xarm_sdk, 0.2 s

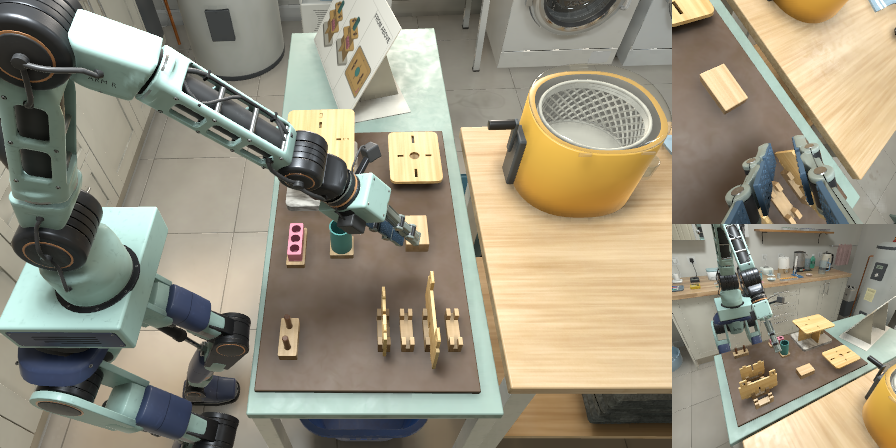R 584 72 199, 56 12 -82, 80 -34 50, 23. Base. Camera 515 -478 953, -6 61 -79, 100 3 -5
arm.set_servo_cartesian([584.4, 71.9, 199.3, 148.6, -16.6, 76.9])
arm.set_gripper_position(141)
base.move(0.0, 0.0, 0.0)

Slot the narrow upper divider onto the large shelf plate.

arm.set_servo_cartesian([579.9, 45.3, 187.3, 155.7, -12.4, 79.7])
arm.set_gripper_position(165)
base.move(-0.1, 0.1, 0.0)
